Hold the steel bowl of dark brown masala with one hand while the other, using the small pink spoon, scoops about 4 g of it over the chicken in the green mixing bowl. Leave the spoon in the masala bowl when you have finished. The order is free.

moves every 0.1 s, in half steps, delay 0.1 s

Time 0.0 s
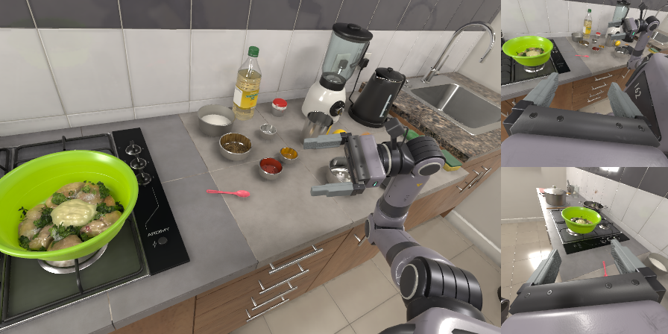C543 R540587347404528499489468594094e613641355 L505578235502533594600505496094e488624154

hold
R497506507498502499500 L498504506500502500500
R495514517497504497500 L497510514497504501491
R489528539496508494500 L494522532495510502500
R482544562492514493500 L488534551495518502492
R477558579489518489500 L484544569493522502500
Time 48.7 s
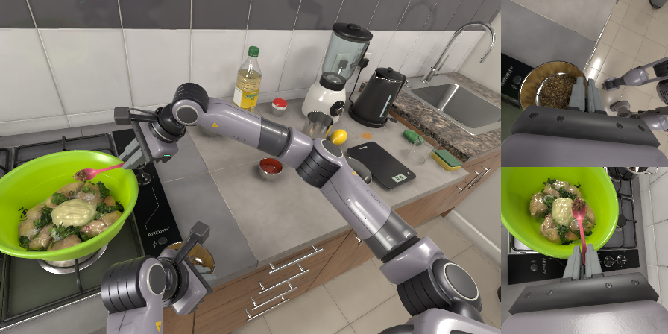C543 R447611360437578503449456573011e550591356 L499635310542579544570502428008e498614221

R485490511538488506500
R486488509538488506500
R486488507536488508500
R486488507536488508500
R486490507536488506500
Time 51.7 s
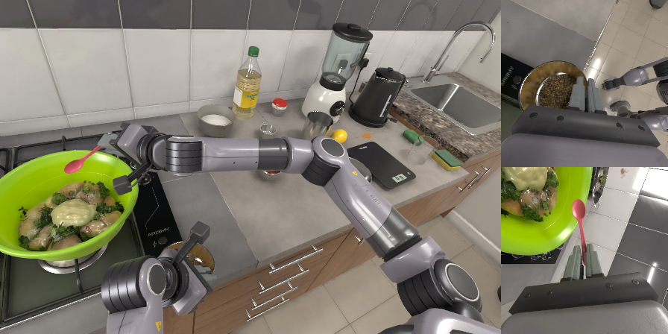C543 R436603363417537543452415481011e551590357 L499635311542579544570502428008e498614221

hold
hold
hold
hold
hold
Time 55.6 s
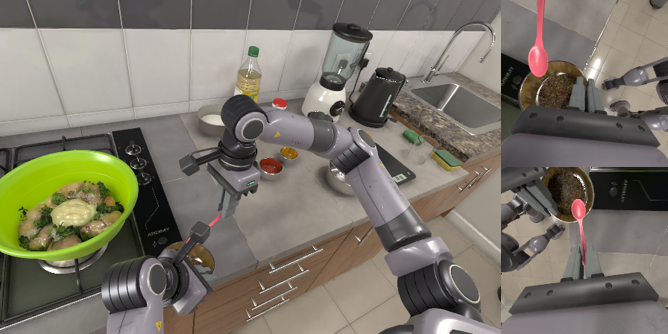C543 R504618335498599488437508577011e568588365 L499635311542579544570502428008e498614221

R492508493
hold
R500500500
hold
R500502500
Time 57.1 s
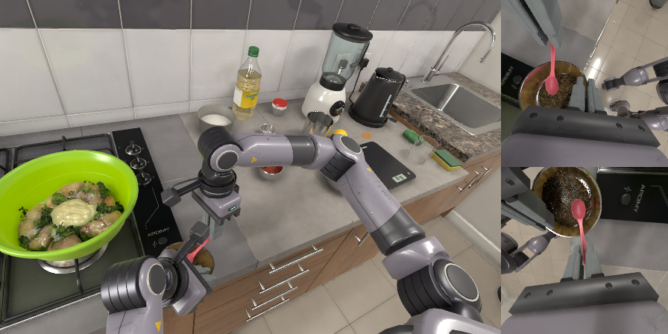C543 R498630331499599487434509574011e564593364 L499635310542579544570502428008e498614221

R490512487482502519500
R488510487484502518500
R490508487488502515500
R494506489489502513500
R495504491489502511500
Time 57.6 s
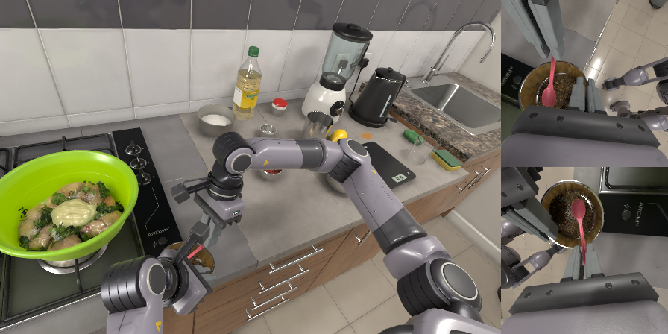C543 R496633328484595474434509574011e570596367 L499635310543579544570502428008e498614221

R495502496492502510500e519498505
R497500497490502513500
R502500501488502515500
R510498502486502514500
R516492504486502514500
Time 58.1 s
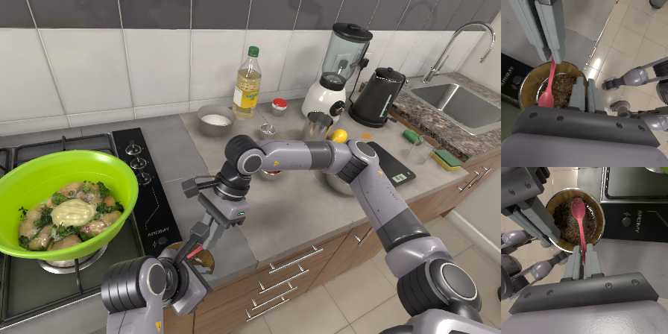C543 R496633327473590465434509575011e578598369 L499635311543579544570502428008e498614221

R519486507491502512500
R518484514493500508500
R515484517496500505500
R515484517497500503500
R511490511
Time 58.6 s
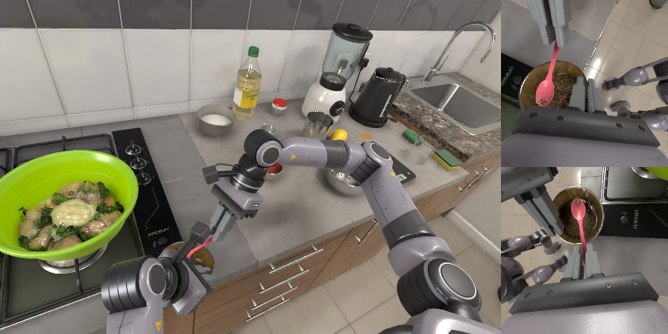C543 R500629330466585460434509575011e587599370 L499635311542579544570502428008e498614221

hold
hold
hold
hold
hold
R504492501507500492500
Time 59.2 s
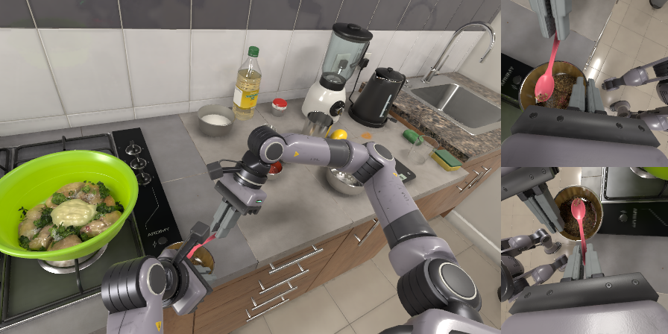C543 R501628331466585459434509574011e587599370 L499635311542579544570502428008e498614221

R507486503512498485500
R509482506519494479500
R512482509523494475500
R508484507526492472500
R503488503526492472500
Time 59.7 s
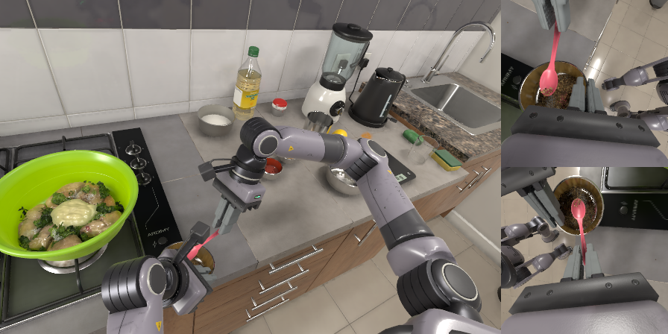C543 R503625333482594472433509573011e576594368 L499635311542579544570502428008e498614221

R498492499524494477500
R497496497520496482500
R497500497517496485500
R495502496513496488500
R494514493510498491500
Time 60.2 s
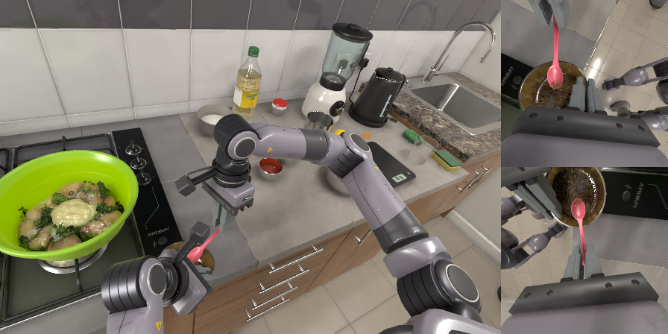C543 R503623332502599490431508572011e564590364 L499635311542579544570502428008e498614221

R492526493507500492500
R492528493
R494520493500500500500
R495514491493500506500
R493512491489500513500
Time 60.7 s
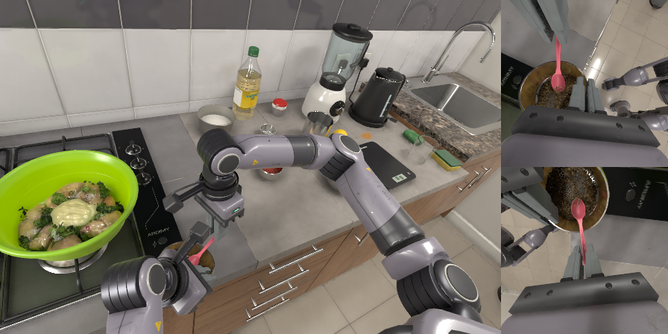C543 R501629330505600494431508572011e562591363 L499635310542579544570502428008e498614221

R493514491484502518500
R491512490482502519500
R490512487483502517500
R486510486483500515500
R486508486486500514500
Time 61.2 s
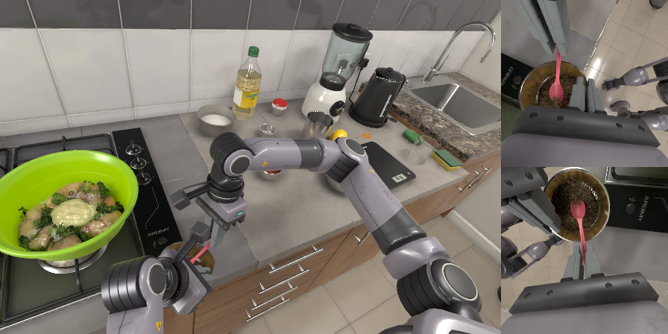C543 R498632327491597480430508571011e568596366 L499635311542579544570502428008e498614221

R488504487489502513500
R491502490489502511500
R494500493489500511500
R498500499489500513500
R502500501486502514500
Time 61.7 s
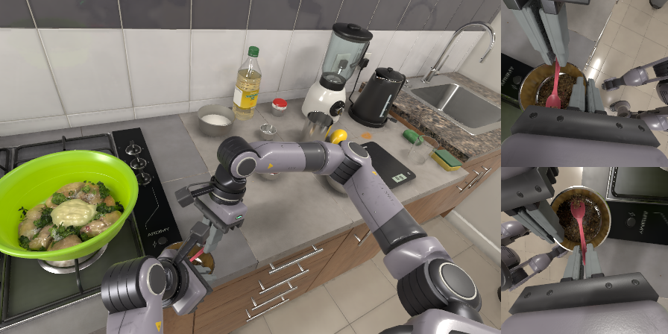C543 R496633325480593470430508571011e573598368 L499635310542579544570502428008e498614221

R507494505486502514500
R510490508487500512500
R512486513489500511500
R516486515493500508500
R519484518496500505500
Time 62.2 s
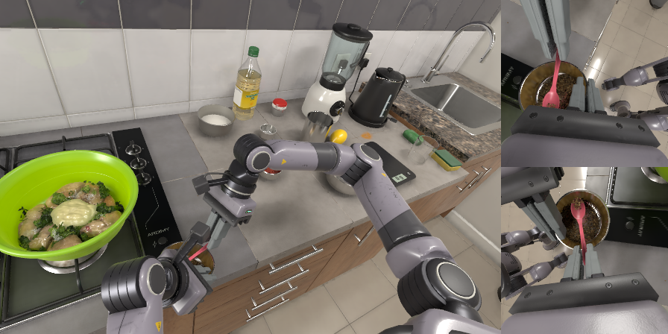C543 R498631327470586460430508571011e582600370 L499635311543579544570502428008e498614221

R520486521497500501500
R514492514
hold
R500500500
hold
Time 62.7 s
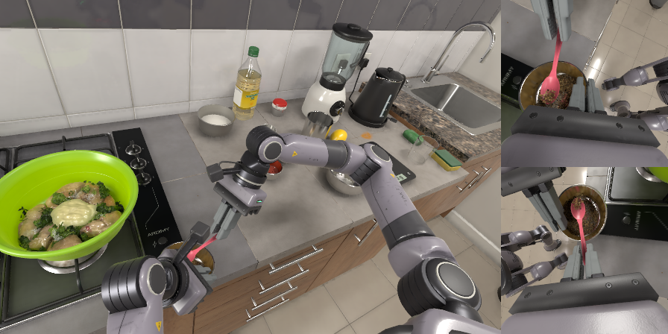C543 R501628330469585458430509570011e586600370 L499635310543579544570502428008e498614221

hold
hold
R506496507499500504500
R513490516497500507500
R519478533494502515500
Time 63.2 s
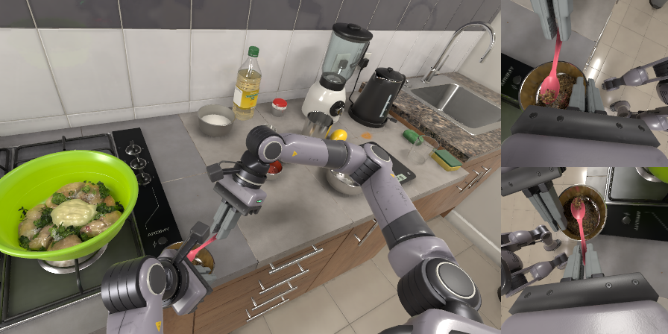C543 R502628331467585458429508570011e589600370 L499635310543579544570502428008e498614221

R515464544490502520500
R478452545492502516500
R434450536e443484497
R404460526499502502500
R396472524
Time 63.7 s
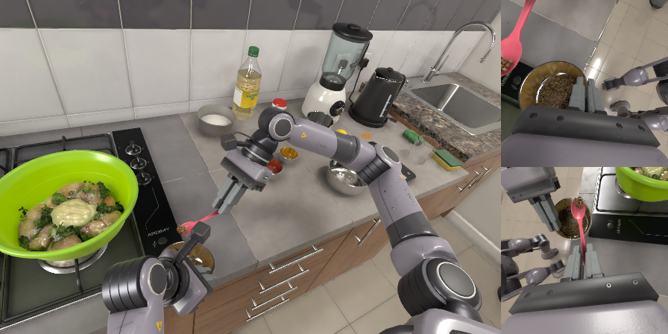C543 R495617341458578453430504571011e584598370 L499635311542579544570502428008e498614221

R394490523
R392502524502504501500
R390510523
R394508525506502502500
R407504524520496504500
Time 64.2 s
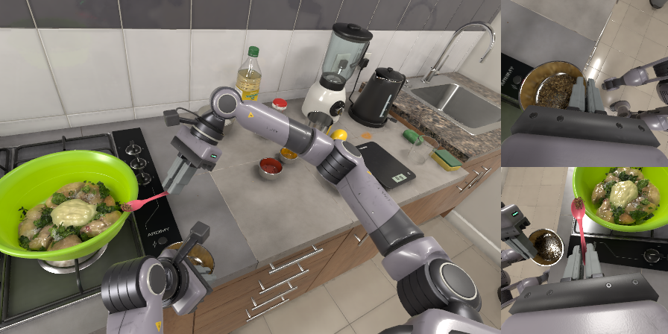C543 R467616348457578454431504572011e556595360 L499635311542579544570502428008e498614221

R427498521533492504500
R448492516537490504500
R464490516537490504500
R471488512539488505500
R477488508539488505500
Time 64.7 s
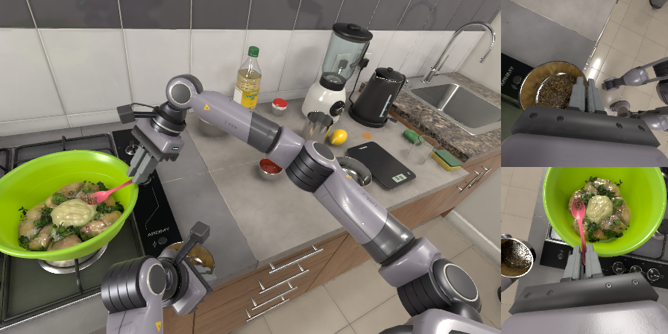C543 R452614353457586474425482564011e542588348 L499635310542579544570502428008e498614221

R481488505537488504500
R481486505535488503500
R480486503537488504500
R481486503537490504500
R483486500536488506500
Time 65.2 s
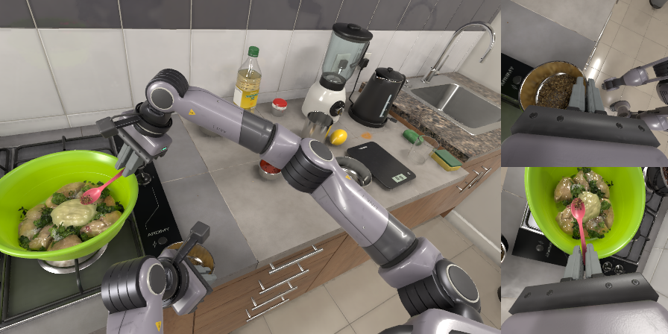C543 R447611354455589500420460545011e539583345 L499635310542579544570502428008e498614221

R486486499535488505500
R486484499535488503500
R486484497535488503500
R487484495537488504500
R487486495537488504500
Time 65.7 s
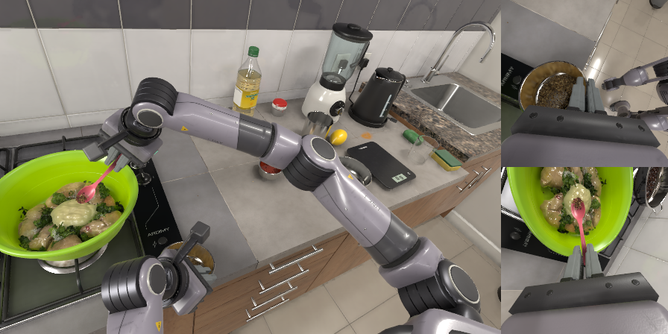C543 R443607353451585521419447523011e539581343 L499635310542579544570502428008e498614221

R488486493536488506500
R488488491535488505500
R488486491535488503500
R489488489535488503500
R489490489533490502500
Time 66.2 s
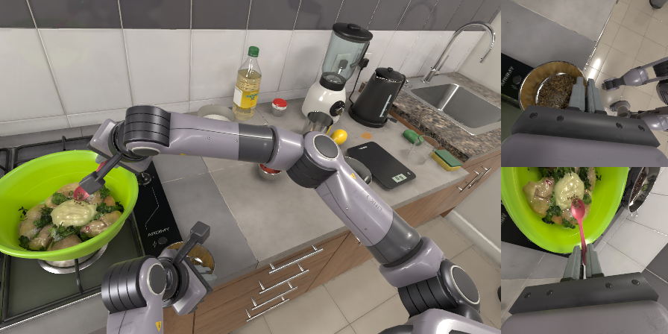C543 R439603351443570543420440492011e539578343 L499635311542579544570502428008e498614221

R490492492529492503500
R494494493523492502500e501492498
R498496495514496503500e503490499
R499498497506498502500
hold
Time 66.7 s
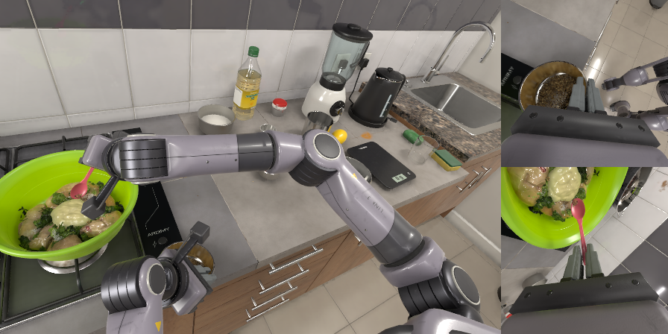C543 R438602349439559553423442475011e540576342 L499635311542579544570502428008e498614221

hold
hold
hold
hold
hold
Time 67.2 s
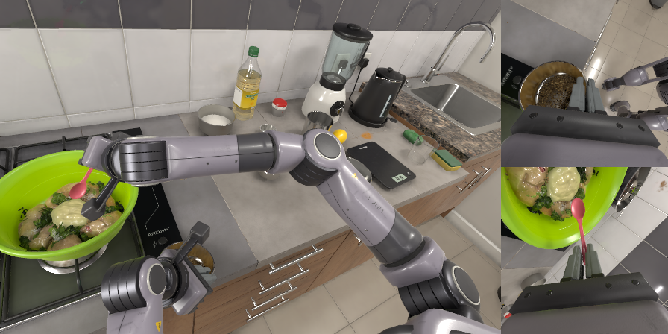C543 R438602349438558553423442475011e540577342 L499635310542579544570502428008e498614221

hold
hold
hold
hold
hold
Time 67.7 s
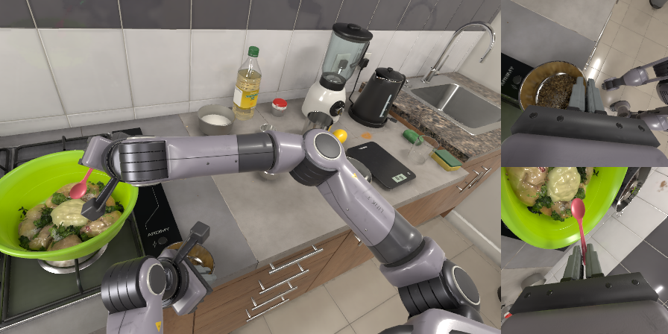C543 R438602349439559553423442475011e540577342 L499635310542579544570502428008e498614221

hold
hold
hold
hold
hold
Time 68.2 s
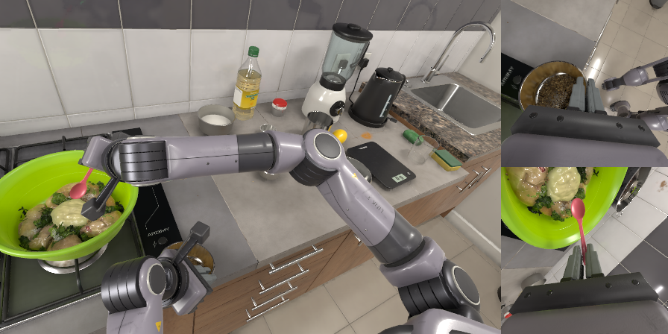C543 R438602349439559553423442475011e540577342 L499635310542579544570502428008e498614221

hold
hold
hold
hold
hold
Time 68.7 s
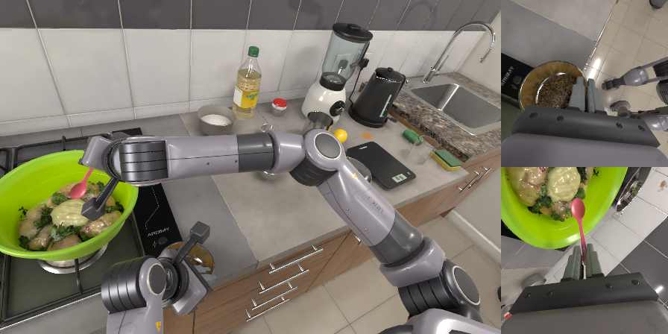C543 R438602349439559553423442475011e540577342 L499635310542579544570502428008e498614221

hold
hold
hold
hold
hold
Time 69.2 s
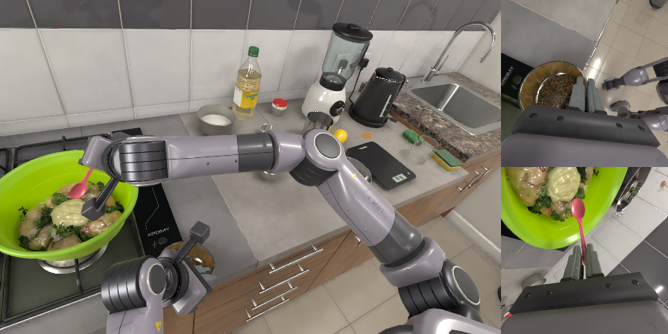C543 R438602349439559553423442475011e540577342 L499635310542579544570502428008e498614221

hold
hold
hold
hold
hold
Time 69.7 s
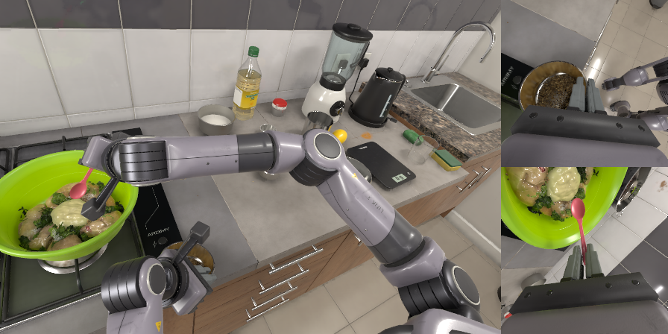C543 R438602349439559553423442475011e540577342 L499635310542579544570502428008e498614221

hold
hold
hold
hold
hold
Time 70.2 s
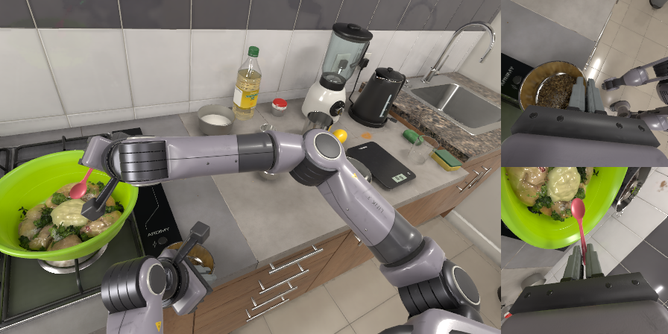C543 R438602349439559553423442475011e540577342 L499635310542579544570502428008e498614221

hold
hold
hold
hold
R504500500496502499500 L500500500503500499500
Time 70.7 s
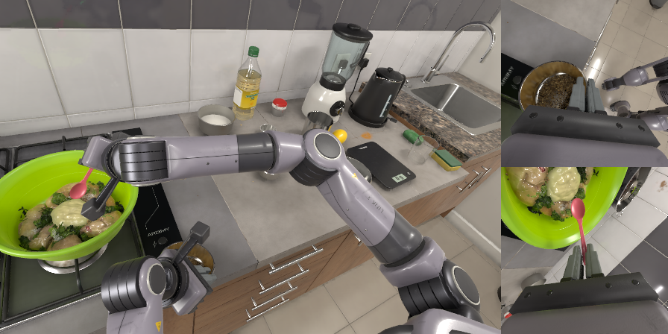C543 R438602349439559553423442475011e540577342 L499635310542579544570502428008e498614221

R511498500493506497500 L502500501
R520496497485512494500 L502498501506500496500
R527494496478518491500 L501498503510500495500
R533494494472520489500 L501498503514500493500
R537494493470522488500 L503498503514502493500
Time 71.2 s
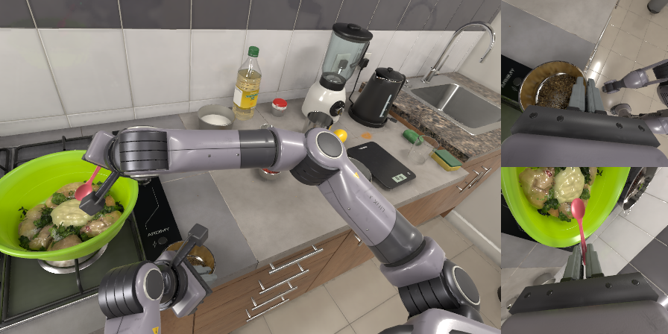C543 R441601349445566551419443487011e540575341 L499635311544576547570504429008e497616220

R540494492470522488500 L503498503514502493500
R540496490470522488500 L501498503514500493500
R543498489470524488500 L501498503512500492500
R545498490468524488500 L503498503511502494500
R549498489468522488500 L502498501509500495500
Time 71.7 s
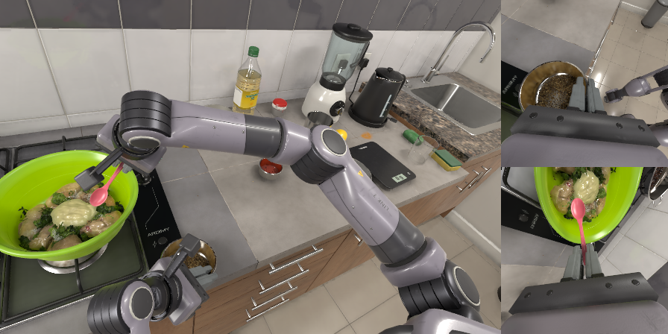C543 R453600346464585538414454522011e540573341 L500635312550566556570508429008e497622216

R551500486470522488500 L500498500
R558506484470522488500 L500498500503500499500
R563512482470522488500
R575520480468524488500
R588528474470522488500
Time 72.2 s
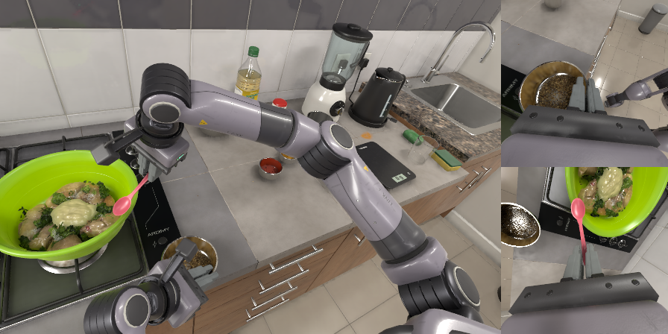C543 R468602342480596518417473550011e546574348 L500634312552562558570509429008e497623216

R597536472472520489500
R602542469472520489500
R603546468472520489500
R597548467475518488500e569532544
R561556464482512491500e544524526 L500500500
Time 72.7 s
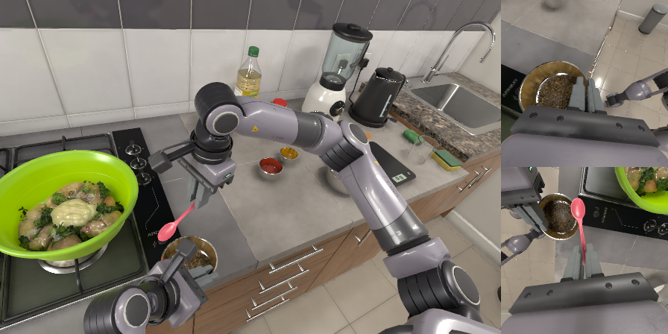C543 R492610335489599498426493567011e560581360 L500634312552563558570509429008e497623216

R520562461490508494500
R494562467
R485552477
R488540487497500501500
R492530493
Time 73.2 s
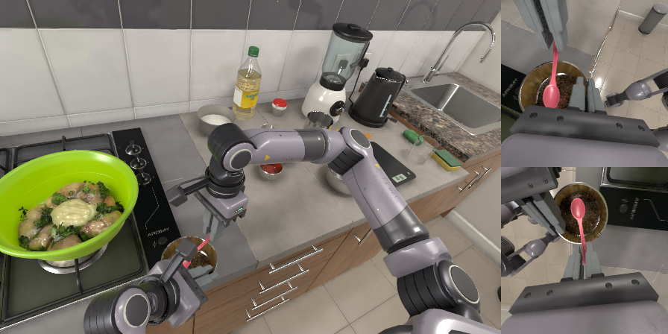C543 R498626327494599490431503572011e564588363 L500634312552563558570509429008e497623216

R497520497499500502500
R498512499499500502500
hold
R500502500
hold
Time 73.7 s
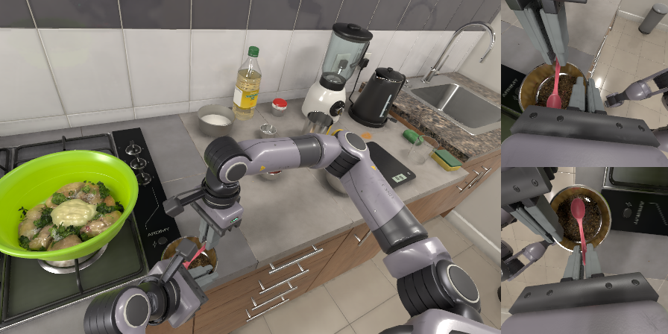C543 R497630326493599489431503572011e564589364 L500634312552563558570509429008e497623216

hold
hold
hold
hold
hold
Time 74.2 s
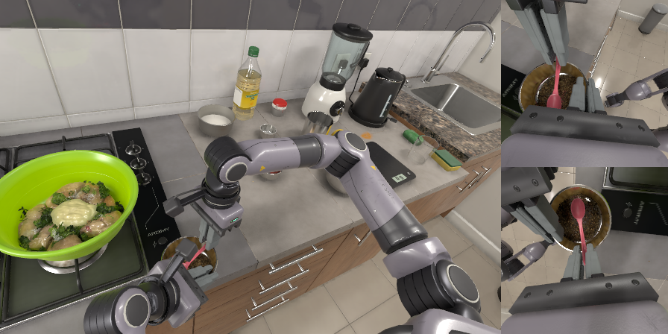C543 R497630326493599489431503572011e564589364 L500634312552563558570509429008e497623216

hold
hold
hold
hold
hold
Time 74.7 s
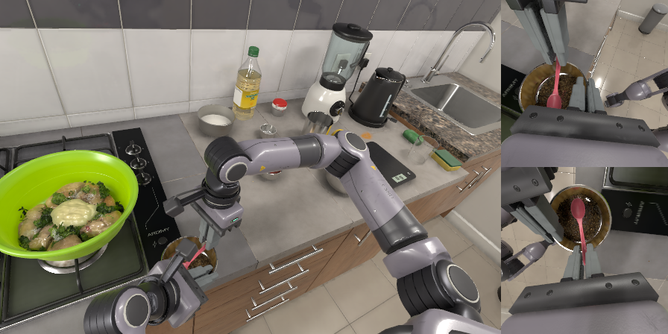C543 R497630326493599489431503572011e564589364 L500634312552563558570509429008e497623216

hold
hold
hold
hold
hold
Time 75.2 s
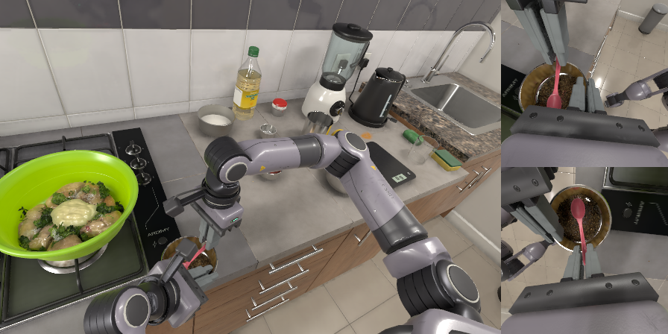C543 R497630326493599489431503572011e564589364 L500634312552563558570509429008e497623216

hold
hold
hold
hold
hold
